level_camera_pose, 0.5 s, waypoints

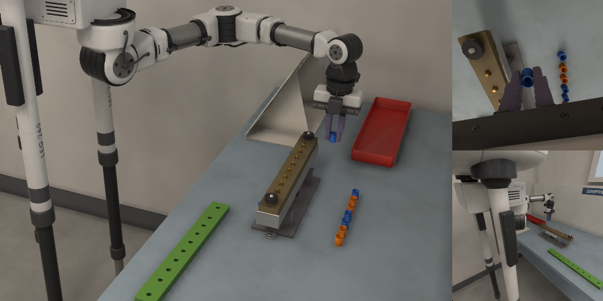R 285 649 1299, 0 100 0, 93 0 -36, 17. Base. Camera 797, 1 47 88, 100 -3 0
R571662575500600500593500464017 B500500500

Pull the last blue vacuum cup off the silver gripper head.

R589680568501600500593499464000
